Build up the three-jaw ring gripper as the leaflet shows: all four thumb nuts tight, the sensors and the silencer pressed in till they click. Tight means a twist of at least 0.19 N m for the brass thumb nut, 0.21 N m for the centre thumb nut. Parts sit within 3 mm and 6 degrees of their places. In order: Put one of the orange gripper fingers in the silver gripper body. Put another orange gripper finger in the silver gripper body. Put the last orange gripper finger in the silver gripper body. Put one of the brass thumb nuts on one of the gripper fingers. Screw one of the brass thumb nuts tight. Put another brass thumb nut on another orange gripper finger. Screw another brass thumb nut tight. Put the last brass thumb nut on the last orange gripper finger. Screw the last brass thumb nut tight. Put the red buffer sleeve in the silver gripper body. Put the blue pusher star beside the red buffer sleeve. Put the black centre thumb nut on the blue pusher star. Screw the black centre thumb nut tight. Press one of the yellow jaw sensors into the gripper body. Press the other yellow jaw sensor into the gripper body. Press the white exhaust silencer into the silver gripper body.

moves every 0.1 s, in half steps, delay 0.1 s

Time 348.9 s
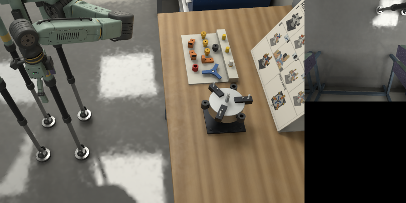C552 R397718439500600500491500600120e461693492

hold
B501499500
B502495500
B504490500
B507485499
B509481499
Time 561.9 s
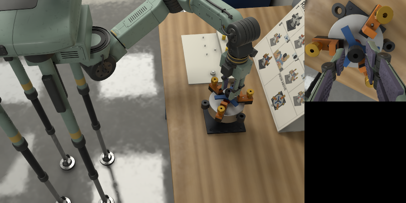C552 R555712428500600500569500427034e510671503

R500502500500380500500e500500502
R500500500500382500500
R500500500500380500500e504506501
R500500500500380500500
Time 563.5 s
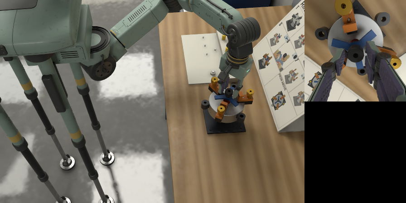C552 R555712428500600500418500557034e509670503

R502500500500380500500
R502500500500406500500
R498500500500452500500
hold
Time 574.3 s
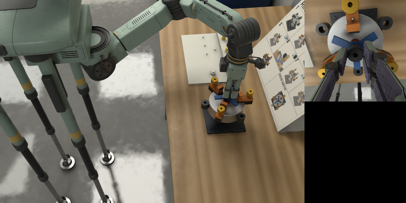C552 R555712428500600500484500401027e514679503

R502500500500574500500
R502500500500532500500
hold
hold
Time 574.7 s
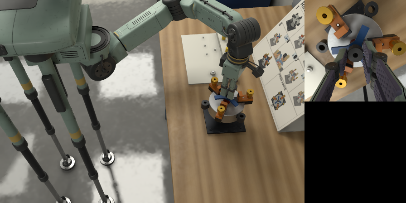C552 R555712428500600500445500417026e514680503

R502502502500502500510
R502502502500502500508
hold
R500500500
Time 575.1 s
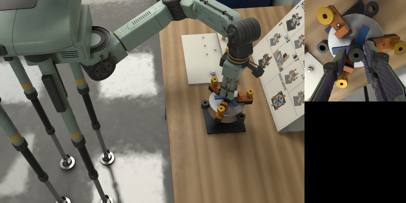C552 R555712428500600500444500417033e514680503

R500496500
R500484500
R501468504e493480497
R503456525500494500500
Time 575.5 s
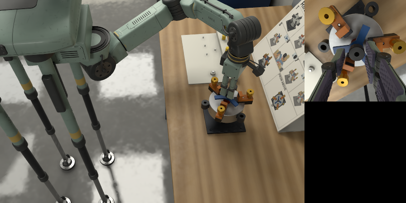C552 R555710429500600500444500417034e514679503

R509454551500488500494
R515472580500476500500e469490545
R518496599500464500500e462498560
R520512610500458500500e457508567
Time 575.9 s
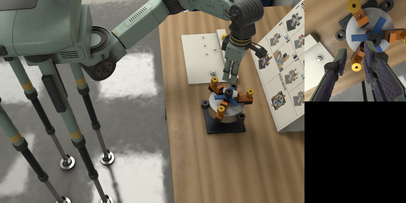C552 R557703440500600500454500411028e510676507

R520518610500458500500e458512563
R521524606502458500500e461514556
R519530605502458500500e459516553
R517536603502460500500e460518549
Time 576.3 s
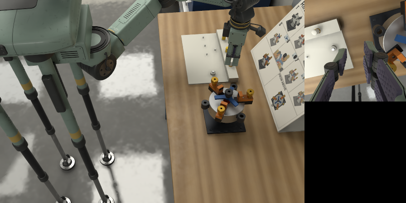C552 R561708465500600500487500401028e499679522

R519540605500458500500e461522548
R520542601500458498500e462518542
R520546601500458500500e457498535
R518546599502458500500e460494529
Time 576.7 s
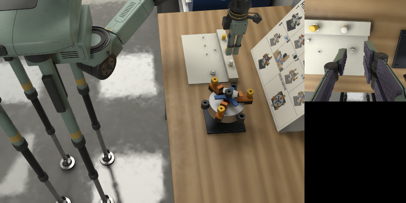C552 R564716484500600500513500401028e493682529

R516544597502460500500e467504526
R517548593500464498500e475520526
R516548578500470498500e482524521
R508546552502482498500e491522515
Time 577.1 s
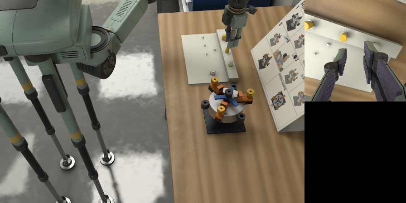C552 R568725504500600500539500408028e486683535

R503540527e496518509
R502522509500500500500
hold
R500500500
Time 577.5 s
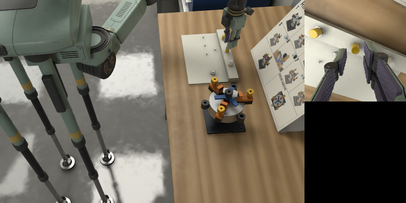C552 R568732509500600500544500410028e484687537

hold
R500504500
R498518498
R496536497
R496542499
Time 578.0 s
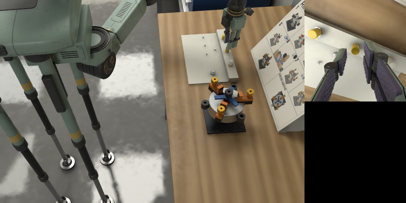C552 R568733509500600500544500410028e484688538

R498538502
R500522500e495504503
Re498496500
hold
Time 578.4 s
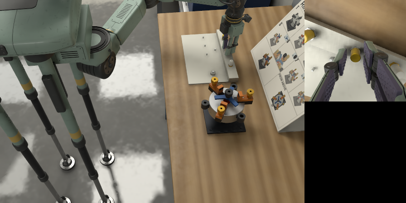C552 R568741509500600500544500410028e484691539

R500500500500500500479
hold
hold
hold
